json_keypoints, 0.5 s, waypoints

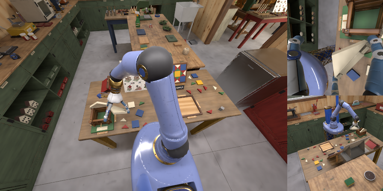R 308 295 187, -46 25 -85, 75 -40 -52, 142, tips 0 -91 142, 80 45 141, -81 46 140. Base. Head -8 55. Camera 11 141 770, 57 -8 -82, -14 -99 0
{"arm": {"points": [363.3, 265.7, 289.8, 247.3, 327.9, 229.4, 369.6, 262.9, 145.2], "thumb": [0.0, -90.7, 141.6], "index": [80.1, 45.3, 140.6], "middle": [-80.9, 46.2, 140.0]}, "base": [0.0, 0.0, 0.000], "head": [-0.140, 0.961]}

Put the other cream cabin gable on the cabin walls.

{"arm": {"points": [283.3, 294.3, 289.0, 151.3, 239.2, 266.6, 253.7, 280.5, 147.9], "thumb": [0.0, -90.3, 141.8], "index": [59.2, 43.4, 147.6], "middle": [-58.7, 43.0, 148.0]}, "base": [-0.1, -0.2, 0.000], "head": [-0.141, 0.960]}
